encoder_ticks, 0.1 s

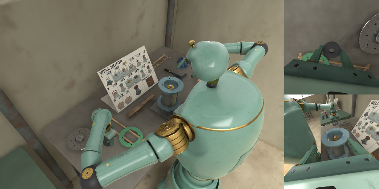R joints 47 95 -47 125 -35 67 -109, 351 -234 258, 1 95 -31, 100 -1 0, 100. L joints 63 71 -64 120 109 -106 -4, 410 339 63, 0 0 -100, 99 10 0, 55. Torso joints 279. Base. Camera -113 577 952, 51 -49 -70, -70 -71 -1
2582,3134,1514,3469,1650,2806,809,100,2764,2855,1319,3411,3285,844,2001,55,279,0,0,2048

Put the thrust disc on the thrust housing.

2582,3135,1514,3468,1650,2806,809,100,2853,2811,1308,3445,3389,737,2128,45,279,0,0,2048
